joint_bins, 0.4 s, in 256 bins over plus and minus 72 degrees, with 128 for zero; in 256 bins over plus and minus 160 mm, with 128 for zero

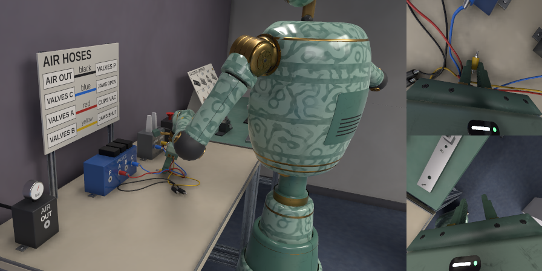R joints -20 66 5 128 71 -94 71, 338 -429 149, 30 -16 -94, -17 -98 11, 34. L joints 10 36 -34 109 50 -111 124, 373 294 23, 21 24 -95, 76 -65 0, 14. Torso joints 433. Base. Camera -710 1078 625, 71 -63 -32, -65 -76 6

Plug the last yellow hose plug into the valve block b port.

128 128 128 128 128 128 128 79 131 137 134 140 144 120 119 0 128 128 128 128
